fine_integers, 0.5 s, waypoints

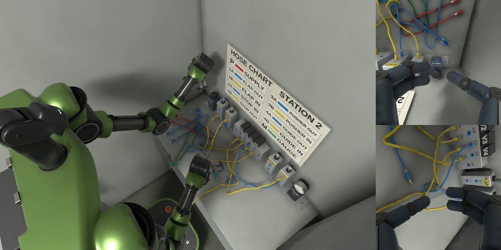R 466 -45 168, 64 -1 -77, 74 -26 62, 23, tips 0 -21 129, 12 20 130, -12 20 131. L 645 363 282, 0 0 -100, 0 100 0, 24, tips 0 21 130, 12 -20 131, -12 -20 131. Base. Camera 212 -380 1277, 22 48 -85, 83 -54 -10
46567,-4545,16771,20694,15867,7436,2343,0,-2093,12921,1152,1954,13030,-1151,1966,13051,64455,36255,28183,13,31384,0,2361,0,2088,12950,1151,-1986,13060,-1152,-1980,13079,0,0,0

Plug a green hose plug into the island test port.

41749,5261,13516,27125,11954,4657,2332,0,-2079,12914,1151,1964,13022,-1152,1975,13043,64445,36250,28186,12,31382,-6,2387,0,2086,12940,1151,-1946,13051,-1152,-1967,13070,-2,1,-1
